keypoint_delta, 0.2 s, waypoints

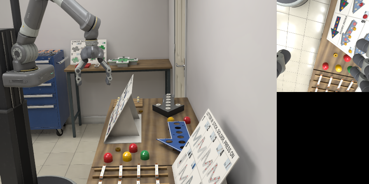R -233 378 1538, -1 100 0, 98 1 19, 118, tips 0 -73 176, 30 69 178, 0 68 178, -30 68 178. Base. Camera 700, -1 28 96, 100 3 0

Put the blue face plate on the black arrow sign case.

R519487511503501525498500477t500502500i500501500m500501500r500501500 B500500500
